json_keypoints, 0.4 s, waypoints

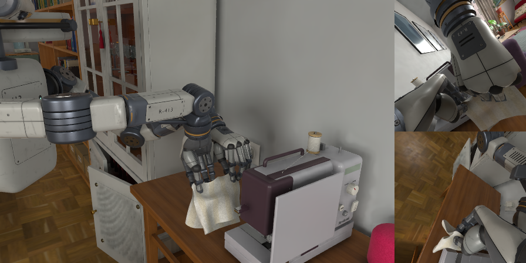R 507 35 140, 28 -30 -91, -43 81 -40, 0, tips 14 31 123, 21 46 124, 4 46 125, -13 47 122, -28 49 109. L 590 94 149, 30 -31 -90, -63 65 -43, 0, tips 16 -32 124, 21 -46 124, 3 -44 123, -12 -47 121, -27 -49 110. Camera 651 -641 512, -20 93 -32, 98 21 0
{"right": {"points": [472.7, 70.5, 249.9, 511.2, 26.8, 144.5, 502.6, 43.0, 136.5], "thumb": [14.3, 31.0, 122.9], "index": [20.7, 45.6, 124.0], "middle": [4.0, 46.1, 124.7], "ring": [-12.7, 46.9, 121.6], "little": [-27.8, 48.7, 109.2]}, "left": {"points": [555.0, 132.0, 257.1, 584.2, 100.7, 144.6, 596.8, 87.8, 153.2], "thumb": [15.6, -31.6, 123.6], "index": [20.8, -46.1, 124.2], "middle": [3.2, -43.8, 123.4], "ring": [-12.4, -47.1, 121.2], "little": [-27.2, -48.9, 109.6]}}

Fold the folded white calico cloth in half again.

{"right": {"points": [454.9, 87.0, 207.4, 495.8, 41.1, 103.8, 487.4, 57.1, 95.4], "thumb": [18.8, 61.1, 109.9], "index": [18.5, 28.0, 114.7], "middle": [5.2, 37.5, 120.1], "ring": [-12.7, 47.2, 121.7], "little": [-27.7, 48.6, 109.2]}, "left": {"points": [537.7, 151.8, 215.4, 570.0, 118.4, 104.4, 582.3, 105.7, 113.6], "thumb": [18.7, -63.6, 109.6], "index": [18.3, -28.7, 115.3], "middle": [5.2, -37.5, 119.8], "ring": [-12.3, -47.4, 121.6], "little": [-27.1, -48.8, 109.7]}}
